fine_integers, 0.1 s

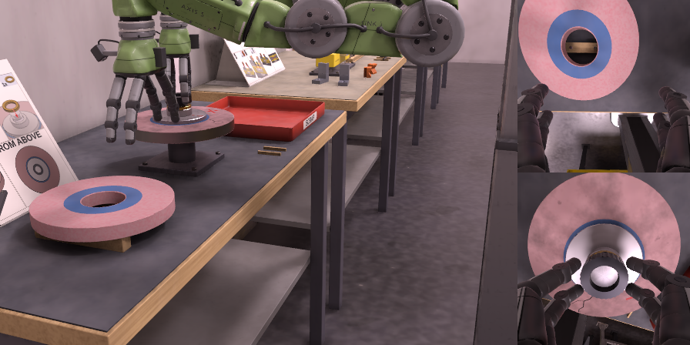R 618 -1 165, 0 0 -100, 41 -91 0, 53, tips 19 -34 146, 18 35 147, -18 36 147, -18 -35 146. L 511 311 181, 0 0 -100, 0 -100 0, 126, tips 18 74 147, 18 -74 147, -18 -74 147, -18 74 147. Base. Camera -55 1180 439, 36 -88 -33, -93 -37 -2
61754,-73,16529,30719,6516,-2,5288,1910,-3412,14645,1842,3476,14653,-1842,3550,14687,-1842,-3462,14638,51050,31126,18062,31390,2,43,12610,1842,7401,14657,1842,-7407,14654,-1842,-7407,14654,-1842,7408,14653,0,0,0

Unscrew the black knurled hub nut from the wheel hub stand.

61751,-91,16497,30716,6494,-13,5963,1910,-3682,14643,1842,3843,14641,-1842,3871,14674,-1842,-3766,14624,51042,31119,18082,31384,3,49,12610,1842,7401,14657,1842,-7407,14654,-1842,-7408,14654,-1842,7409,14653,17,8,0
